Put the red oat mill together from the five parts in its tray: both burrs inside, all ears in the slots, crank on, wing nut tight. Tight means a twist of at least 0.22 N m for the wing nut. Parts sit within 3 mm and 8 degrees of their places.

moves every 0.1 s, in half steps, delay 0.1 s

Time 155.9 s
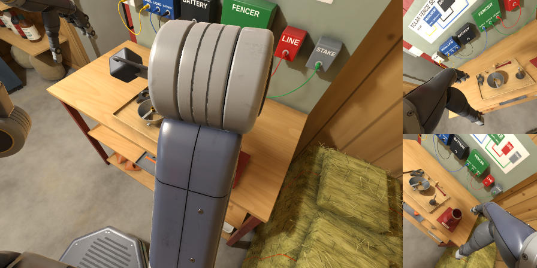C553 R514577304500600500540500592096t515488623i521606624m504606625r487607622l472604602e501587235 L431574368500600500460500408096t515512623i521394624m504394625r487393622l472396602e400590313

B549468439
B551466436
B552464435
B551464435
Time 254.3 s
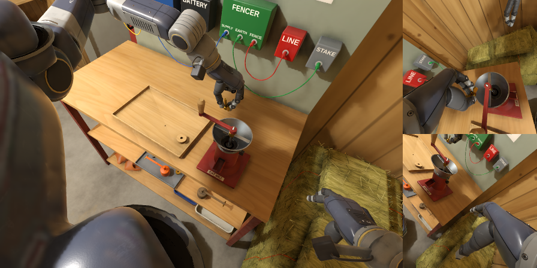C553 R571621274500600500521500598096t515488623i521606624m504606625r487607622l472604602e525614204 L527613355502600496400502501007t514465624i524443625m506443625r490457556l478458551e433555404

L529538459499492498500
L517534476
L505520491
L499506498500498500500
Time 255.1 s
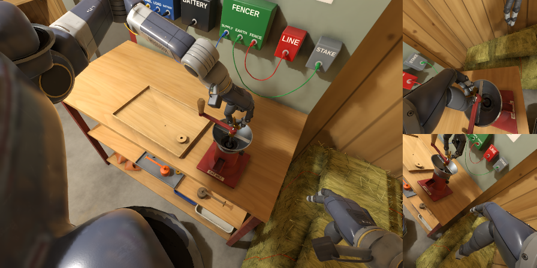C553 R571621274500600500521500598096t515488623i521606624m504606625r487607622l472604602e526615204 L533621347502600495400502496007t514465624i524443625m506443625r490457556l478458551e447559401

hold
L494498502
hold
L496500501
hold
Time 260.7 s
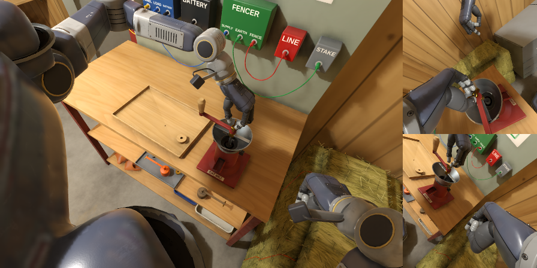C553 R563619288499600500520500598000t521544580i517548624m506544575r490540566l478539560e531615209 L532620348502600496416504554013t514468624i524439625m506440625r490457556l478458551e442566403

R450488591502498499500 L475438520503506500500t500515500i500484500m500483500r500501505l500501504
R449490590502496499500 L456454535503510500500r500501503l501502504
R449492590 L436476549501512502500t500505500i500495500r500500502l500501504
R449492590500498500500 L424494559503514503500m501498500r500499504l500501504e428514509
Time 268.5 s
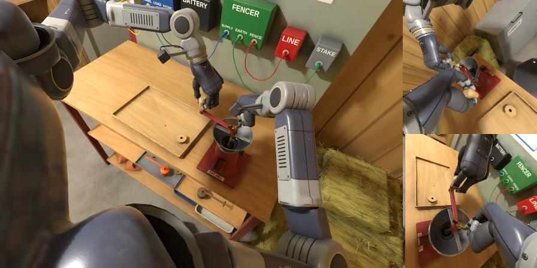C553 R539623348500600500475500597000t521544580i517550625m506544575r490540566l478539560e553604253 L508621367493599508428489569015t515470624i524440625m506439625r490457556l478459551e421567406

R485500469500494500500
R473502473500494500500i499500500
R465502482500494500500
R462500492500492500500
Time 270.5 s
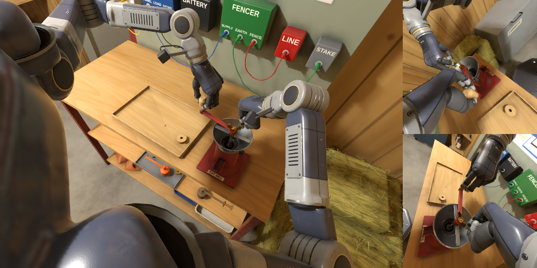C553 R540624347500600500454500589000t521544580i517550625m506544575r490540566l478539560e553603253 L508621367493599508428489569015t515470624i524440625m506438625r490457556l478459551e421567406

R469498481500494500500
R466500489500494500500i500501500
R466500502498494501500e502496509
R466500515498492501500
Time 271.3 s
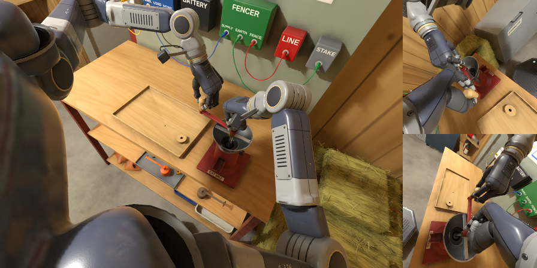C553 R529624345500600500446500584000t521544580i518545624m506544575r490540566l478539560e552604256 L507621367493599508428489569015t515470624i523440625m506438624r490457556l478459551e421567406

R519498526503494500500
R527498517502494499500
R532498502500494500500i499506501
R532500489500496500500i499506501
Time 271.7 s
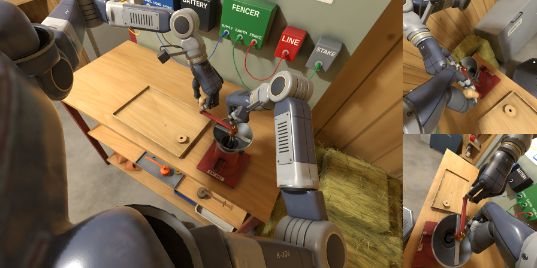C553 R531624352500600500442500581000t521544580i518546624m506544575r490540566l478539560e553601261 L508621367493599508428489569015t515470624i524440625m506438624r490457556l478459551e421567406

R521500488502498499500i499506501
R508500491
Ri499503500
hold
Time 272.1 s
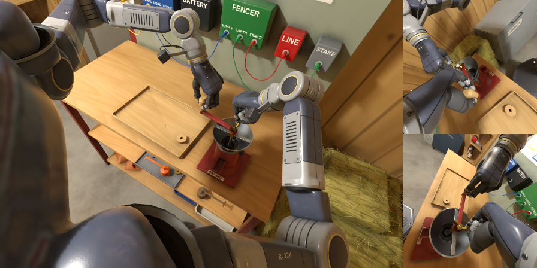C553 R537624351500600501440500580000t521544580i517550625m506544575r490540566l478539560e553601260 L508621367493599508428489569015t515470624i524440625m506438624r490457556l478459551e421567406

hold
hold
hold
R503500495
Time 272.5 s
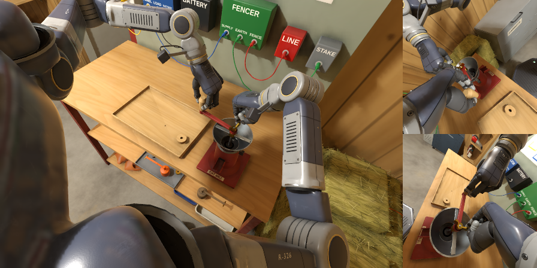C553 R537624351500600500440500580000t521544580i517550625m506544575r490540566l478539560e553601260 L508621367493599508428489569015t515470624i524440625m506438624r490457556l478459551e421567406

R505500493498498501500
R507500492
R505498491
R506498488i499503500
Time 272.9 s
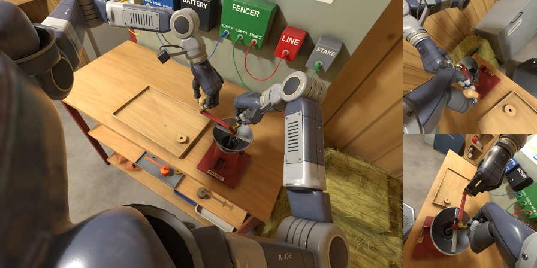C553 R537624350499600500439500579000t521544580i517550625m506544575r490540566l478539560e553601260 L508621367493599508428489569015t515470624i524440625m506438624r490457556l478459551e421567406

R503498487
R500498487
R500500487
R499500486
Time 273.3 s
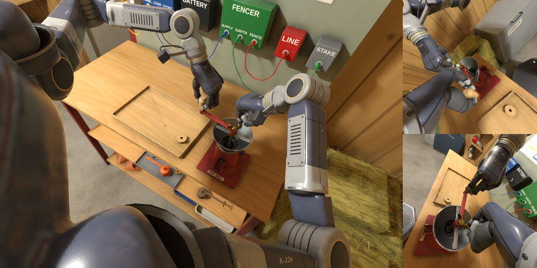C553 R539624348500600500439500579000t521544580i517551625m506544575r490540566l478539560e553601258 L508621367493599508428489569015t515470624i524440625m506438624r490457556l478459551e421567406

R496500485
R494500487e504496492
R494498487
R494498487i500502500
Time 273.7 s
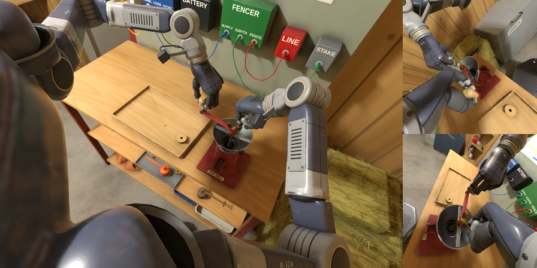C553 R538624346499600500439500579000t521544580i517551625m506544575r490540566l478539560e553602256 L508621367493599508428489569015t515470624i524440625m506438624r490457556l478459551e421567406

R493500488
R491498489
R491498489
R490500490
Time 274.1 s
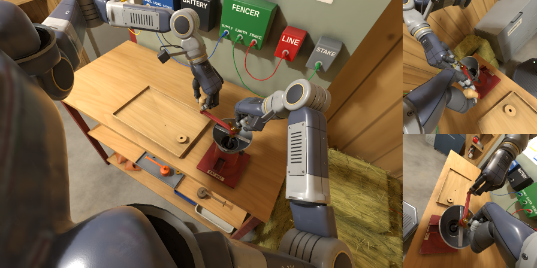C553 R537624344500600500439500579000t521544580i517550625m506544575r490540566l478539560e553602255 L508621367493599508428489569015t515470624i524440625m506438624r490457556l478459551e421567406

R488500492i499502500
R488500492
R488500494
R486500496
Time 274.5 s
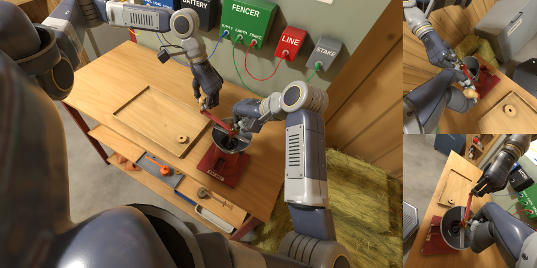C553 R536624343500600500439500579000t521544580i517549625m506544575r490540566l478539560e553603254 L508621367493599508428489569015t514469624i524440625m506438624r490457556l478459551e421567406

R485500497i499504501
R500498497500500500500i499505501
R502498496i499507501
hold
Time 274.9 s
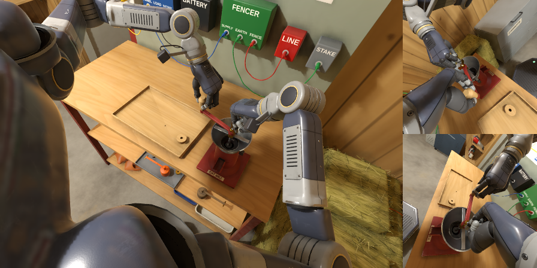C553 R534624343500600500439500579000t521544580i517548624m506544575r490540566l478539560e553603254 L508621367493599508428489569015t514470624i523441625m506438624r490457556l478459551e421567406

R497500497i499506501
Ri499506501
Ri499506501
R497500497i499507501
R500498497
R505498496
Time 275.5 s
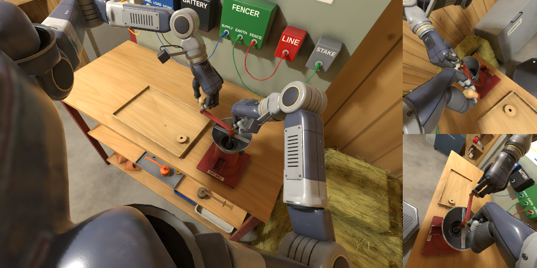C553 R535624343500600500439500579000t521544580i517549625m506544575r490540566l478539560e553603254 L508621367493599508428489569015t514470624i523441625m506438624r490457556l478459551e421567406

R506496498 Lt504480493m499507498
R507492499500498500500
R504478499500488500500
R500466497500476500500i499504500
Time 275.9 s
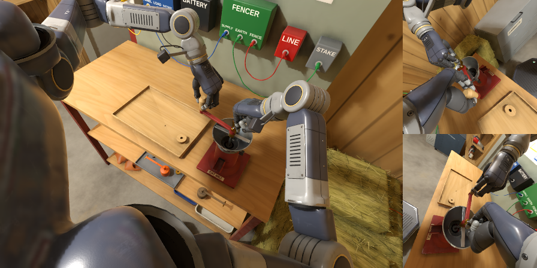C553 R536624343500600499439500579000t521544580i517552626m506544575r490540566l478539560e553603254 L508621367493599508428489569015t515470624i523441625m506438625r490457556l478459551e421567406

R500468497500468500500i500499500
R499480498498466501500i500497499 Lt502486496i499508498m501504499
R497490497497466500500
R496496495496468501500i500498499
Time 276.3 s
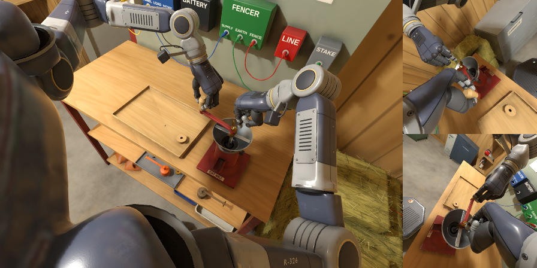C553 R537618343499600499423500564000t521544580i517550625m506544575r490540566l478539560e555598260 L508621367493599508428489569015t515470624i524440625m506438625r490457556l478459551e421567406

R496498495496468501500
R497498497496466501500i500499500
R497498497497466503500e501474533
R497498497497466503500
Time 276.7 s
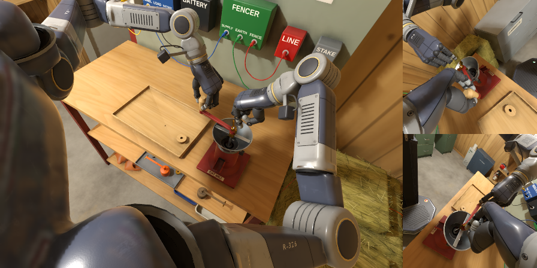C553 R536617342499600496409501542000t521544580i517548624m506544575r490540566l478539560e555594266 L508621367493599508428489569015t516470624i524441625m507438625r490457556l478459551e421567406

R496498495496466501500
R496498495497468500500e498474532
R497500497497468500500e501462527
R497500497496466501500e500456528
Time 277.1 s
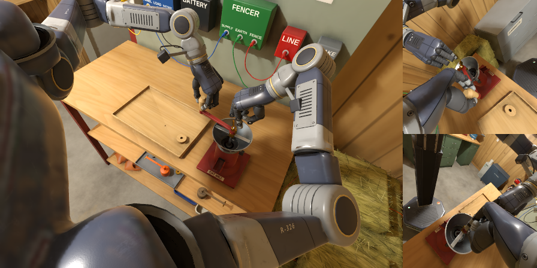C553 R536617342500600493402501518000t521544580i517547624m506544575r490540566l478539560e555589273 L508621367493599508428489569015t516470624i524441625m507438625r490457556l478459551e421567406

R496498495496466501500e497460531
R497498497496470501500e494464531
R497498497498482501500
R499498496500494500500
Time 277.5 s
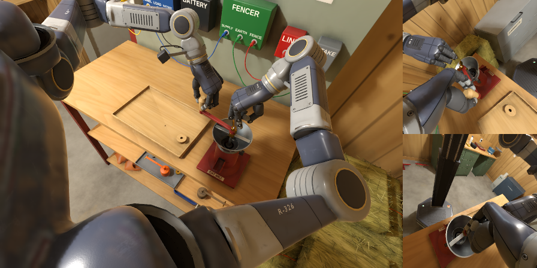C553 R536617342501599490400500493000t521544580i517547624m506544575r490540566l478539560e554580279 L508621367493599508428489569015t516470624i524441625m507438625r490457556l478459551e421567406

hold
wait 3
R500500497
R501502494
hold
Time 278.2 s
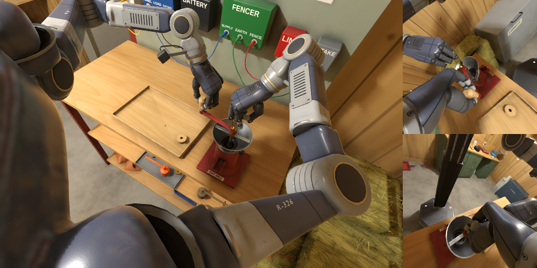C553 R536617342501599490400500491000t521544580i517547624m506544575r490540566l478539560e554579279 L508621367493599508428489569015t516470624i524441625m507438625r490457556l478459551e421567406

hold
hold
Rt500500502i500503501
Rt500500513i499516504m500500509r500499503
Rt497485535i500533504m499508529r500499521l501498512
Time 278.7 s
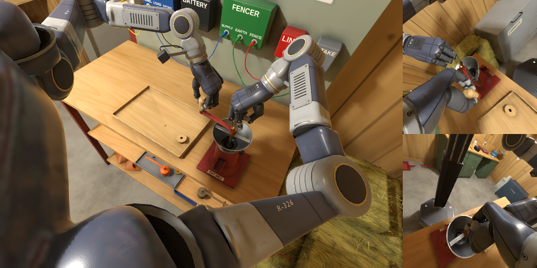C553 R536617341501599490400500491000t521544581i517549625m506543575r490540566l478539560e554580279 L508621367493599508428489569015t516470624i524441625m507438625r490457556l478459551e421567406

Rt495458541i501543501m498536546r498523548l499508536
Rt495447528i504539498m498559539r497558550l494539547
Rt498463509m499552519r498560531l493565528
Rt499481498i503516496m500527503l496555506
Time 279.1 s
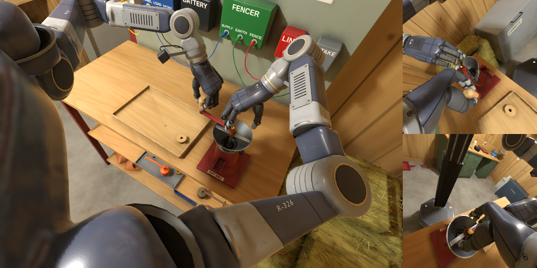C553 R536618341501599490400500491060t516508625i518590628m504576622r488562615l476547598e554580279 L508621367493599508428489569015t516470624i524441625m507438625r490457556l478459551e421567406

Rt500492498m500510499r500518498l500527495
Rr500509498l500509496
Rr500506499l500504498
hold
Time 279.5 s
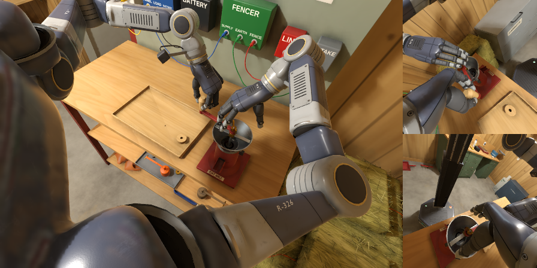C553 R536617341501599490400500491096t515488623i521606624m504606625r487606622l472603603e554580279 L508621367493599508428489569015t516470624i524441625m507438625r490457556l478459551e421567406

R496504501t500512501i500492501m500492500r500492500l500496502 Lt501482495i498510496m499506498
R485514510i500488501m500488500r500488500l500491505e496492511 Lt501481494m499507498
R482522512t500513501i500487501m500488500r500488500e496490514
R488526507t499513500i500488500m500488500r500488500l501494503e496498508
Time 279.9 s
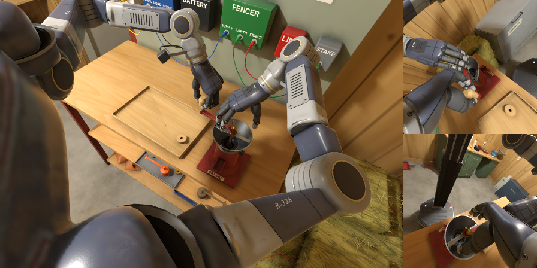C553 R534620343501599490400500490083t515499624i521596625m504596625r487597622l472598606e554579280 L508621367493599508428489569015t515470624i524441625m506439625r490457556l478459551e421567406

R496524501t500513500i500488500m500488500r500488500l501491503
Rt500512500i500489500m500488500r500488500l501490502
Rt500511500i500488500m500488500r500488500l500489501 Lt502480494m500507497
Rt500510500i500488500m500488500r500488500l500488500
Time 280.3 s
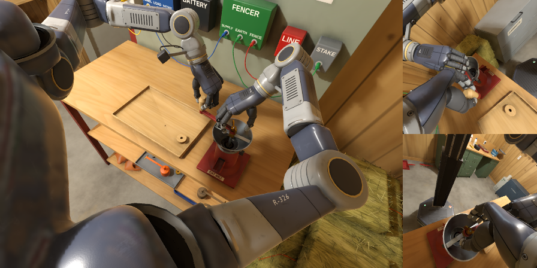C553 R533624344501599489400500491053t515513624i521581625m504582625r487582622l473586609e554579281 L508621367493599508428489569015t515470624i524441625m506439625r490457556l478459551e421567406

Rt500509500i500488500m500488500r500488500l500488500 Li498510496
Rt500509500i500495500m500490500r500490500l500488500 Lt502479493
Rt500507500i500495500m500495500r500495500l500495500
Rt500503500i500496500m500497500r500497500l500495500 L499498496
